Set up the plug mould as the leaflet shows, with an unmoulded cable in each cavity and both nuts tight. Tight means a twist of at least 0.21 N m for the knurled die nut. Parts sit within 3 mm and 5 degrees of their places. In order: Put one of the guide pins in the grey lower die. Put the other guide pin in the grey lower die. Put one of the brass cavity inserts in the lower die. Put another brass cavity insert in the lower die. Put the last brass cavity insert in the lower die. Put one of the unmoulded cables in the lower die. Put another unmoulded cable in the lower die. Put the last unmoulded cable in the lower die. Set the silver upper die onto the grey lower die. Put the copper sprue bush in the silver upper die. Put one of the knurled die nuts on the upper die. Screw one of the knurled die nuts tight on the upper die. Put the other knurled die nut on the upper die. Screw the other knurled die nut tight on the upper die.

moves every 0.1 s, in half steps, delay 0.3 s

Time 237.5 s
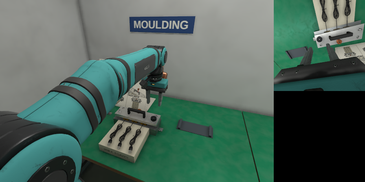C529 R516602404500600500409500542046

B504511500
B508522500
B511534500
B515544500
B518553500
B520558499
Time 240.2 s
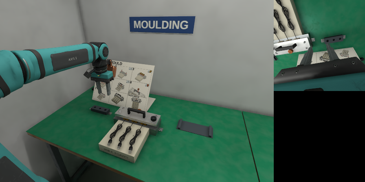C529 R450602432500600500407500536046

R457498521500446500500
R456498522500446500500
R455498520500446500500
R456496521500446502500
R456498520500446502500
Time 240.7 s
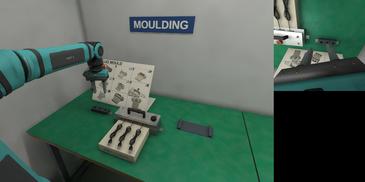C529 R443602436501600500400501505046

R456498519500446502500
R456498520502446500500
R455498521502446501500
R455498521500446500500
R456498521500446500500
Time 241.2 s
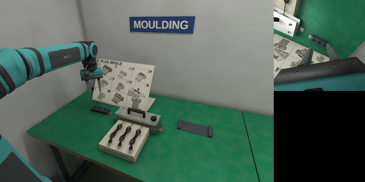C529 R435602440501600500405501469046

R456498520500446500500
R456498521500446500500
R455498521500446500500
R456498521499446501500
R457498521499446501500
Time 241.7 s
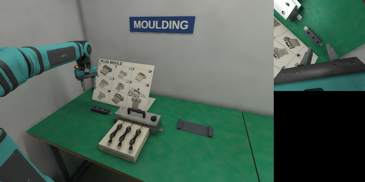C529 R426602445501600500422501437046

R457498519501446502500
R456498521501446502500
R456498519501446502500
R457498521500448500500
R457498522500446500500
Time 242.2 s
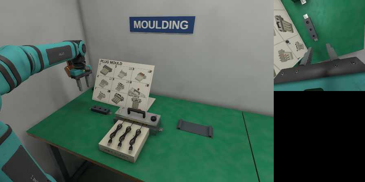C529 R417602449501600500453501412046

R457498522500446500500
R456500523500446500500
R458500525500446500500
R461502528500446500500
R463502531500446500500
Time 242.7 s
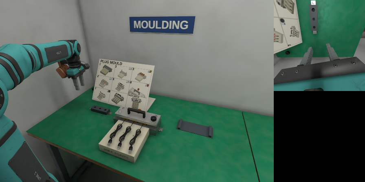C529 R410602453501600500483501401046

R466502532500446500500
R468504534500446500500
R471504535500446502500
R472504536499446502500
R474504537500446500500
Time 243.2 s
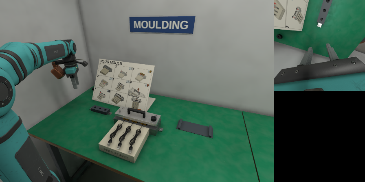C529 R401603460501600501523500403046

R476508540500446500500
R480508542500446500500
R482508543500446500500
R485510544500446500500
R489510543500446500500
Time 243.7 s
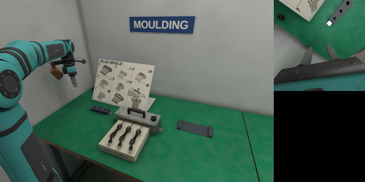C529 R397604466501600500553500415046

R490510544500448500500
R494512545500448500500
R495512544500452500500
R496512545500464500500
R498512545
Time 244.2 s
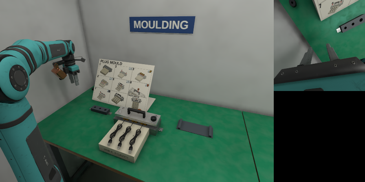C529 R394606475500600500580500440046

R498512546
R500512547
R500510544
R499510542
R499510538
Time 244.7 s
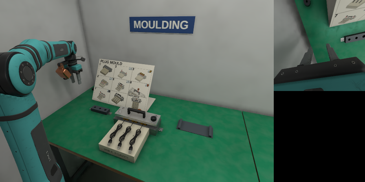C529 R393609484500600500591500459046

R499508531
R500506524
R500504515
hold
hold
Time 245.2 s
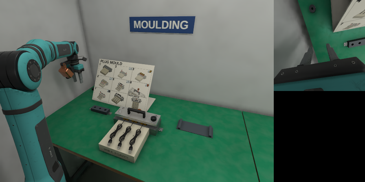C529 R393612492500600500591500459046

R500498500
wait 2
R502498504
R503500507
R506502519
R509506529
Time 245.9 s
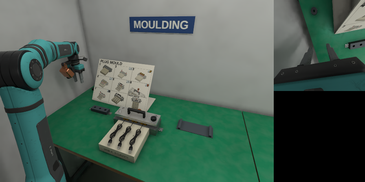C529 R393612495500600500591500459046

R513508543
R517512552
R522514558
R524516562
R526518563
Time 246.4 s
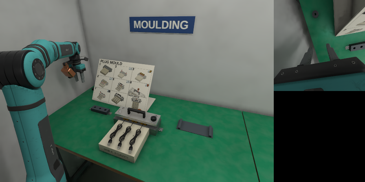C529 R394613499500600500591500459046

R528518562
R530518561
R531520559
R532526556
R529536550
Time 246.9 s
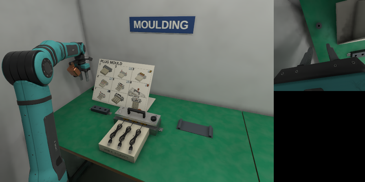C529 R398617511500600500591500459046

R525546537
R523556522
R519562509
R516566502
R513568499
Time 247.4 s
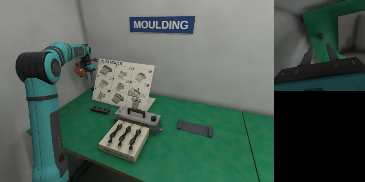C529 R404624522500600500591500459046

R509566496
R505558498
R503550497
R502536499
R501526497
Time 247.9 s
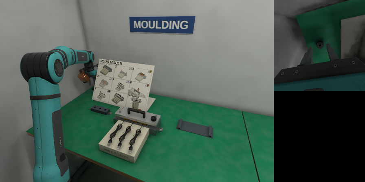C529 R407636523500600500591500459046

hold
hold
hold
R500498500
hold
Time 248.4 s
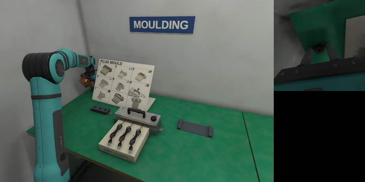C529 R407644523500600500591500459046

hold
R499498498500500500492
hold
hold
hold
R501496497500500500462
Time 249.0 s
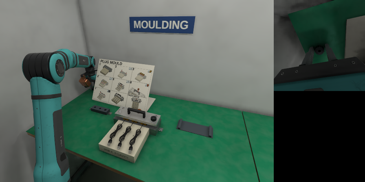C529 R407644523500600500591500459038

hold
hold
R499498498
R499498498
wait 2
R501492497
R501484497
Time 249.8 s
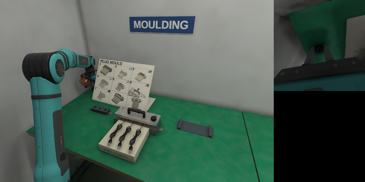C529 R407644523501600500591500459028

R499468498
R499454498
R496436500
R494422501
R488412499
R487408495
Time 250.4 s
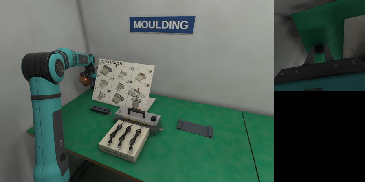C529 R407640523500600500591500459028

R480416480
R474426461
R467442442
R463456429
R462464421
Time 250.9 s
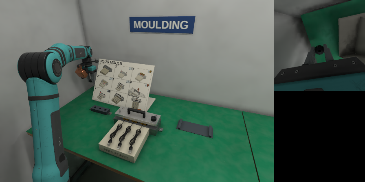C529 R404623521501600500591499459028

R463470418
R464472415
R466472414
R470476410
R477478410
